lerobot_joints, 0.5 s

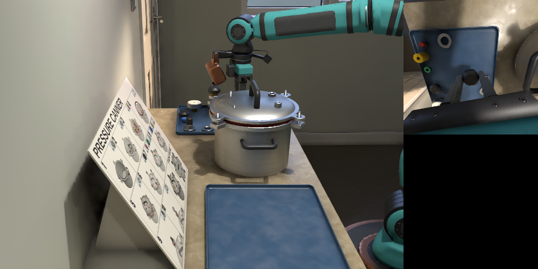R joints 27 -3 103 0 80 -34, 566 -259 958, 0 0 -100, -11 99 0, 37. Camera 820 1115 1439, -9 -91 -40, -100 9 0
{"j1.pos": 27.1, "j2.pos": -2.7, "j3.pos": 102.9, "j4.pos": -0.1, "j5.pos": 79.7, "j6.pos": -33.6, "grip.pos": 34}

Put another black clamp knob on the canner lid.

{"j1.pos": 21.9, "j2.pos": -6.8, "j3.pos": 98.3, "j4.pos": -0.1, "j5.pos": 88.3, "j6.pos": -49.4, "grip.pos": 25}
